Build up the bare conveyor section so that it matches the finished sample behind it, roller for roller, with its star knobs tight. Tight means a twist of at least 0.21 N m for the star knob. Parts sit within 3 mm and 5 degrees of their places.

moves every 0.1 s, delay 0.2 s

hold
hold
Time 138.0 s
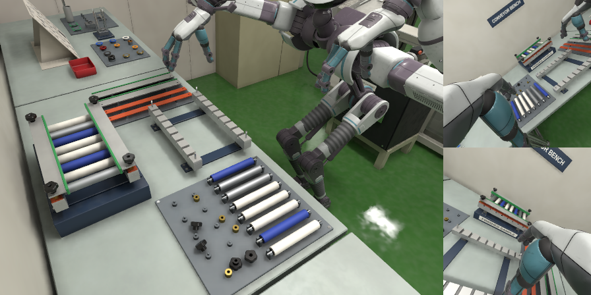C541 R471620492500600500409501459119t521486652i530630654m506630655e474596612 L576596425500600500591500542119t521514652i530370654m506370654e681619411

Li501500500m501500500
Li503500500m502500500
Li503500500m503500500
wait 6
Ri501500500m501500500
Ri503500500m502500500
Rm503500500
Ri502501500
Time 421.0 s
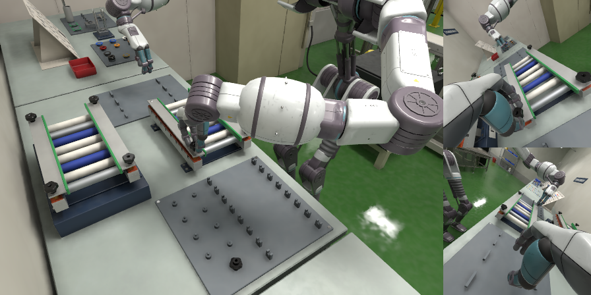C541 R414652549501600501554501416052t521522653i534594655m509594654e471586649 L479651421500600500556500417022t521465653i534423654m509422655e599600383

L499504500
L499505500
L499504500
L500503500
L500502500
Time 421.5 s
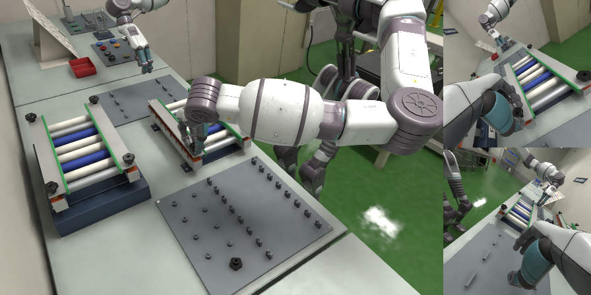C541 R414652549501600501554500416052t521522653i534594655m509594654e471586649 L479653421500600500556500417022t521465653i534423654m509421655e599601383

L500502500
L500502500
L500502500
L499501500
Li498508498
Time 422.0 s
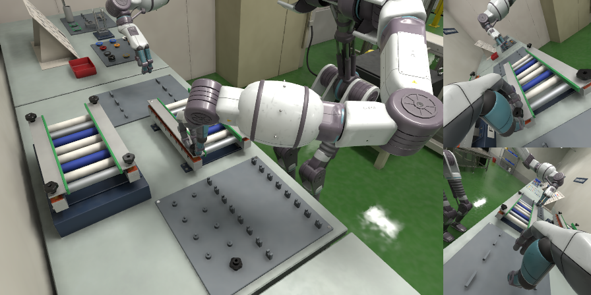C541 R414652549501600501554500416052t521522653i534594655m509594654e471586649 L479654421500600500556500417022t522465653i534423654m509422655e599602384

Lt502481495m500509496
Lt502479494i498509497m500510496
Lt502476493i498511496m499511495
Lt502475493
Li498511497
L499501500500501500500
L499502500500508500500
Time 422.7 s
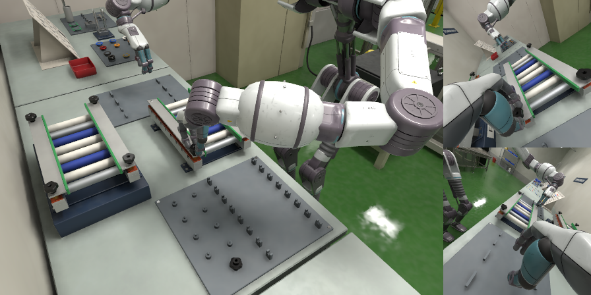C541 R415652549501600501554500416052t521522653i534594655m509594654e471586649 L479654421500600500556500417022t522465653i534423654m508423654e599602384

L499502500500516500500
L499502500500520499500
L499502500500520499500
L499502500500520499500e479498507
L499502500500519500500
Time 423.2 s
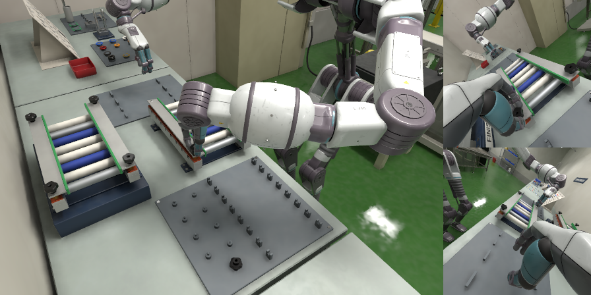C541 R414652549501600501554501416052t521522653i534594655m509594654e471586649 L479654421500600500537500407022t523465653i534423655m508423654e594603385

L499499500500513500500
L499497501
hold
Lt500476492
hold
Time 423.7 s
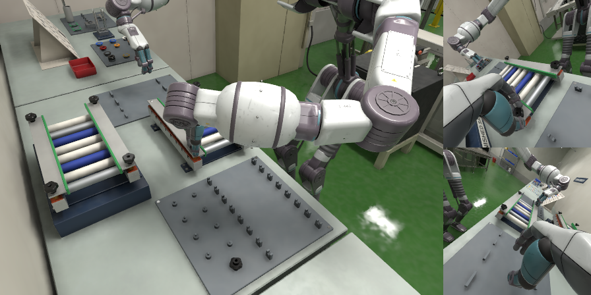C541 R414652549501600501554501416052t521522653i534594655m509594654e471586649 L479654421500600501516501401022t523465653i534423655m508423654e587602388

hold
L499499500500508500500
L499500500500518500500
L499501500499534500500e466495514
L499500501499548500500t499476493i498512496
L499500501499556499500e449480523
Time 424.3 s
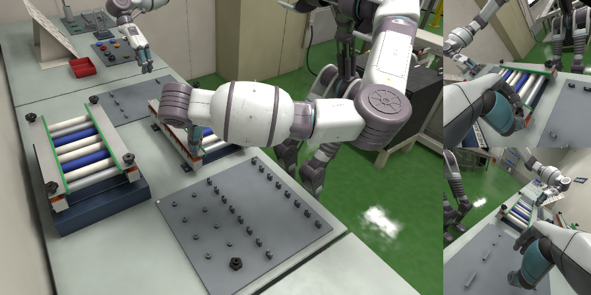C541 R415652549501600501554501416052t521522653i534594655m509594654e471586649 L479654421499600501499501400022t523464653i534422655m508422654e584602389

L498500501499558498500t499482495i499509497m500508497e451459522
L499500501499558499500t500494498i500503499m500503499e455442520
L499499500499554499500t501500500i500499500m500499500e464439519
L501499499499534498500t500501500e478456513
L503500499i499499500m500499500e493476505
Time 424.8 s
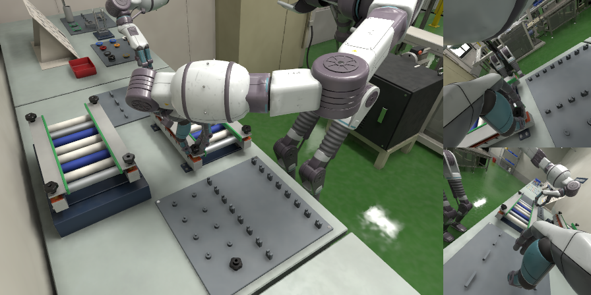C541 R414652549501600501554501416052t521522653i534594655m509594654e471586649 L478654422499600502416500446023t523465653i534422655m508422654e562588398

L506501500t499500500m500499500e502488499
L508500502500499500500t499502500i500497500m500497500e504490497
L508500507500497500500t499503499i500493500m500493500e504494497
L507501513500495499500t499501499e505499497
L507501515500494499500t499497499m501496500e504501497
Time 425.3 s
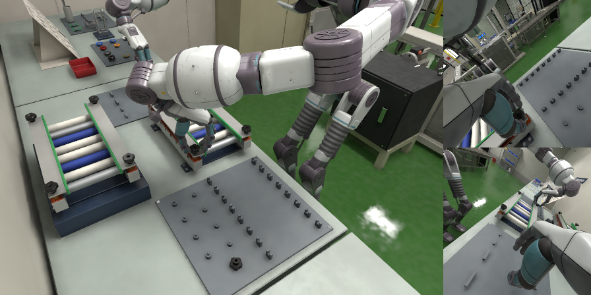C541 R414652548501600501554500416052t521522653i534594655m509594654e471586649 L480654422500600501407500462034t522473654i533419655m508419654e557574401

L508501514500493499500t498492499e507503495
L511501510501493500500t498487498e509500493
L514501506501493500500t500484498e512501491
L515500499501493500500t504483498e514501490
L514501494501493499500t509484499
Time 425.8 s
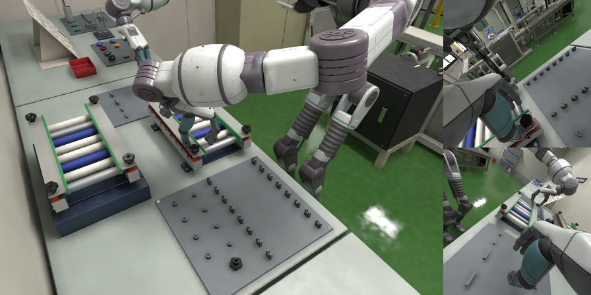C541 R414652549501600501554500416052t521522653i534594655m509594654e471586649 L483655429500600500412500453046t515481653i533414655m509414654e560574399

L511501490500493499500t513487499
L507502487500492499500t514494500
L501501485500492500500t512502502
L496502487500492500500t507507502
L492501491500493500500t503508502
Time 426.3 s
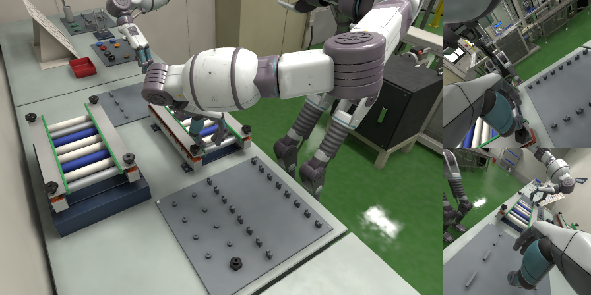C541 R415652549501600501554500416052t521522653i534594655m509594654e471586649 L488654426501600501418501443025t524459651i533414655m509414655e566574395

L489501495500493500500t499509502
L487500499500494500500t497508502
L486500502500494500500t494509502e491499506
L487500507500494500500t493508501
L488500511500494501500t490506500
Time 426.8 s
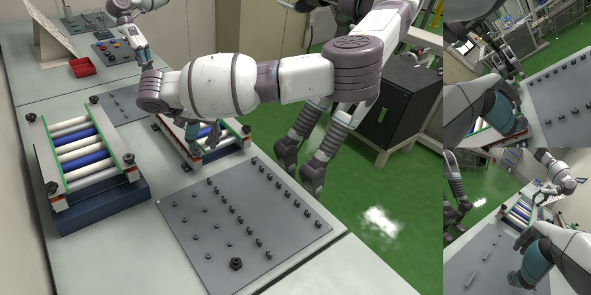C541 R415652549501600501554501416052t521522653i534594655m509594654e471586649 L484655422501600501426501433034t530468653i533414655m509414655e565576395

L492500514500494501500t489502499
L497500516500494500500t490497499
L502500516500494500500t493493499
L506500514500494500500t496490499
L510500509500493500500t501488499
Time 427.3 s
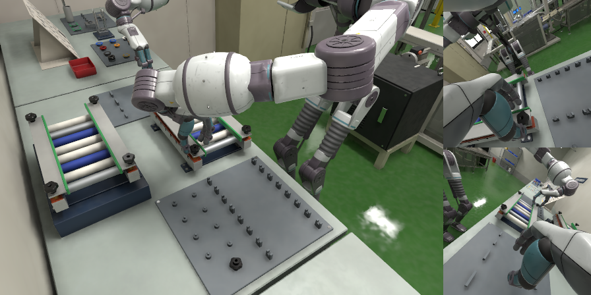C541 R414652549501600501554500416052t521522653i534594655m509594654e471586649 L480655427501600501434501425047t518481654i533414655m509414654e563576397

L513500505501493500500t504487499
L513500500501493500500t509487499
L513500496500493500500t513488499
L511500491500493500500t514494500
L508500487500492500500t516499501
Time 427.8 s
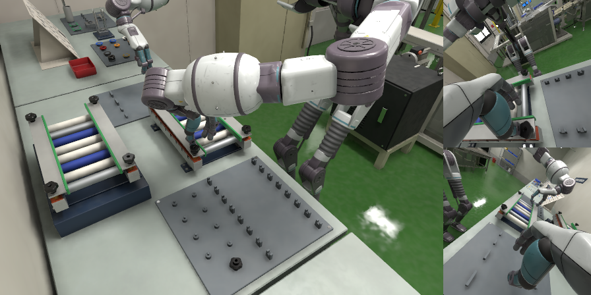C541 R414652549501600501554500416052t521522653i534594655m509594654e471586649 L483655431501600501443501418034t509468651i533414655m509414654e568577394

L502501485500492500500t512506502
L496502486500493500500t507510503
L491502489500493500500t503512503
L488501493500493500500t499511502
L487500498500493500500t496509501
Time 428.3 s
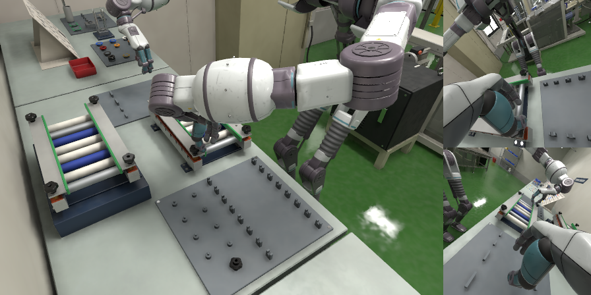C541 R415652548501600501554501416052t521522653i534594655m509594654e471586649 L485655425501600501453501412030t530464652i533414655m509414655e573577391

L487500502500494500500t494506501
L487500506500494501500t492504500
L488500510500494501500t491500500
L492500513500494500500t490497499
L496500515500494500500t492493499
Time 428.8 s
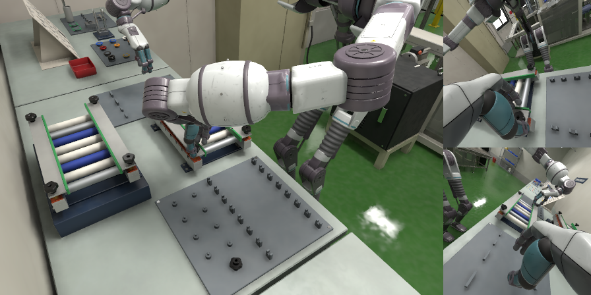C541 R415652549501600501554501416052t521522653i534594655m509594654e471586649 L479655425501600501465501406044t527478654i533414655m509414654e571579392

L501500515500494501500t495489499e505497497
L505500514500494501500t499487499e509496495
L510499511500494500500t503485499
L513500507501493500500t508485499
L514500501501493500500t513486499
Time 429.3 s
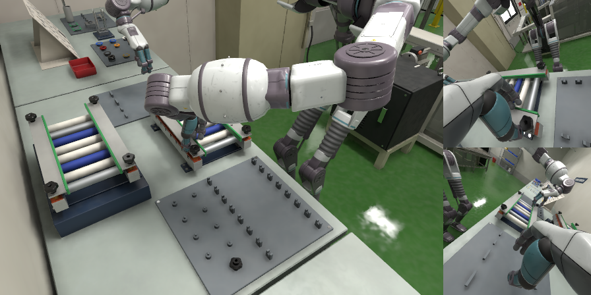C541 R414652549501600501554500416052t521522653i534594655m509594654e471585649 L477655431500600500475500403045t511479653i533414655m509414654e571578392

L514500496500493500500t513492500
L511500491500492500500t515499501
L507500487500492500500t511506502
L502502486501493500500t507510502
L497502487500494500500t503513502
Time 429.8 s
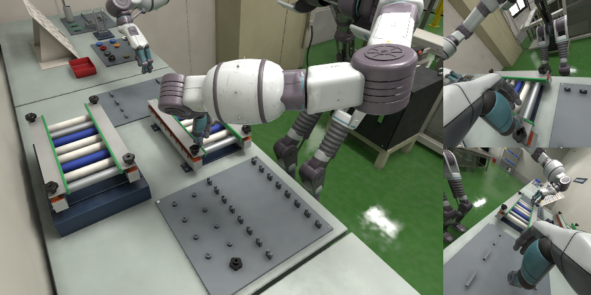C541 R415652549501600501554500416052t521522653i534594655m509594654e471586649 L483655431500600500487500401023t524457651i533414655m509414655e579578388

L496501492500496500500t498514502e502497499
L497500497500498500500t495512502
Lt493509501
Lt492505501
L499500500t492503500
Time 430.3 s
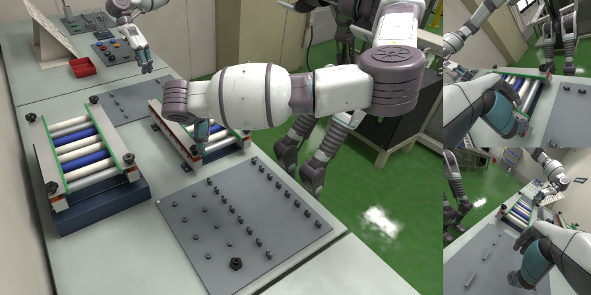C541 R414652549501600501554500416052t521522653i534594655m509594654e471586649 L482655426500600501494501400039t529473653i533414655m509414655e582578386

L495500497500498500500t492501500
L490500495500495500500t492499499
L486500497500494500500t492497499
L485500501500494500500t493495499
L486500505500494501500t495494499
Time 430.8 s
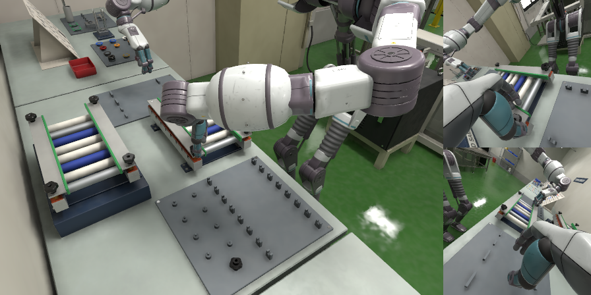C541 R415652549501600501554501416052t521522653i534594655m509594654e471586649 L480655425501600501499501400043t522477654i533414655m509414654e582578387

L488500509500494501500t497492499
L492500512500494501500t499491499e497497501
L496500514500494500500t502490499
L501499515500494500500t504489499
L505500514500494500500t507489500
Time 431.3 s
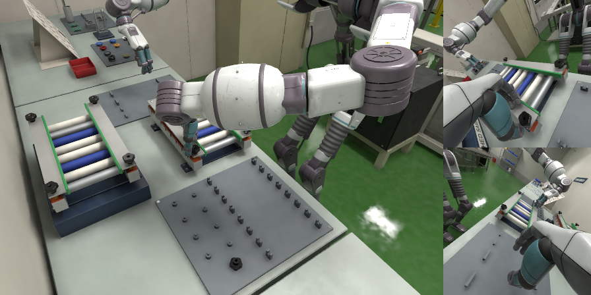C541 R414652549501600501554501416052t521522653i534594655m509594654e471586649 L474655427500600501511501401042t514476653i533414655m509414655e579578388

L510500510500493500500t511489500
L513500506500493501500t510495500
L515500501500493500500t513499501
L514500495500492500500t512505502
L510501490500492500500t508509502
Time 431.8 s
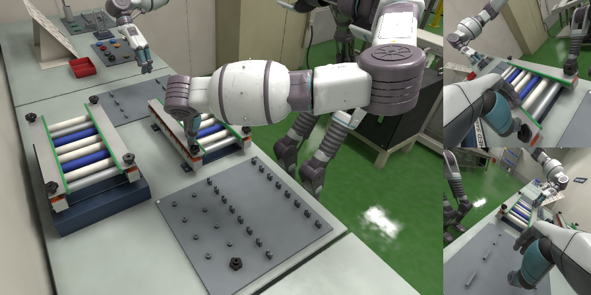C541 R414652549501600501554500416052t521522653i534594655m509594654e471586649 L476655433500600500521500402027t518461651i533414655m509414655e582577386

L506502487501493500500t504511502e514497494
L501502486501493500500t499513502
L497501486500493500500t495512502
L492500487500494500500t493510501
L489500490500494500500t492507500
